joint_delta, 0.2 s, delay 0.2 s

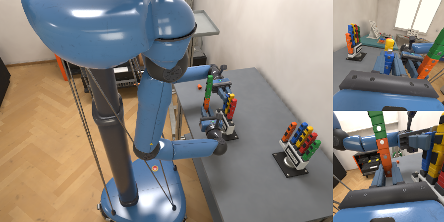R joints -2 -18 95 92 -83 77, 329 15 954, 9 100 0, 100 -9 0, 22. L joints 4 1 87 90 -94 87, 435 17 1002, 0 -100 1, -100 0 -1, 23. Torso joints 750. Base. Camera -36 -731 1770, 15 68 -72, 98 -22 1

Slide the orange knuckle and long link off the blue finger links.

R500500500501500499478 L502499500500498498477 B500500500
